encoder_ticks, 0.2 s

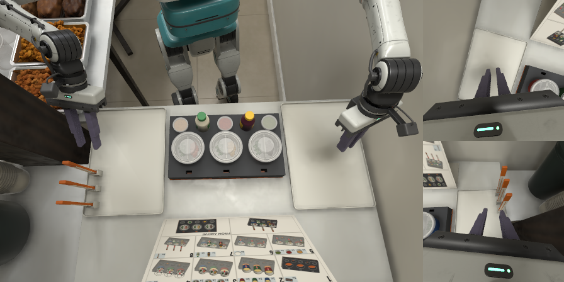R joints 133 84 -123 124 65 -80 67, 476 -446 185, 54 -27 -80, -46 -89 -1, 36. L joints 106 18 -112 42 -75 77 -149, 694 239 167, 26 4 -97, 15 -99 0, 16. Torso joints 359. Camera 762 -165 807, -29 7 -96, 30 95 -2
3560,3006,650,3456,2789,1132,2811,36,3253,2255,774,2527,1194,2926,349,16,359

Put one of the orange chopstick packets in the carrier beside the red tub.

3565,3117,671,3423,2789,1196,2595,36,3252,2254,774,2526,1194,2926,349,16,359
